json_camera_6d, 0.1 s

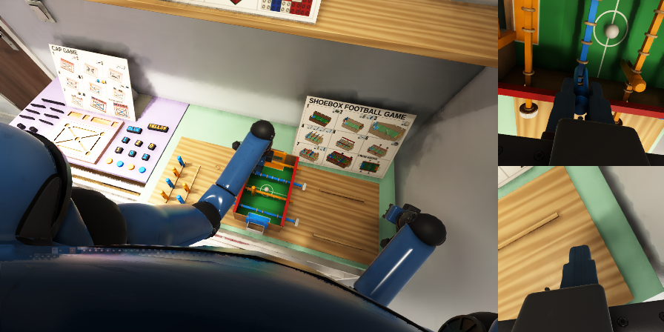R 479 162 740, 28 6 96, 83 49 -27, 0. L 41 1 894, -1 47 88, -30 84 -46, 17. Base. Camera 923, 0 -48 -88
{"right": {"position": [0.479, 0.162, 0.740], "rotation": [0.484, -0.870, -0.094, 0.828, 0.490, -0.274], "gripper": 0.000}, "left": {"position": [0.041, 0.001, 0.894], "rotation": [0.954, 0.267, -0.136, -0.299, 0.839, -0.455], "gripper": 0.017}, "base": [0.000, 0.000, 0.000]}

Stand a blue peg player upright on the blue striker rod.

{"right": {"position": [0.478, 0.162, 0.740], "rotation": [0.484, -0.870, -0.094, 0.828, 0.490, -0.274], "gripper": 0.000}, "left": {"position": [0.041, 0.003, 0.899], "rotation": [0.954, 0.267, -0.135, -0.299, 0.839, -0.454], "gripper": 0.000}, "base": [0.000, 0.000, 0.000]}
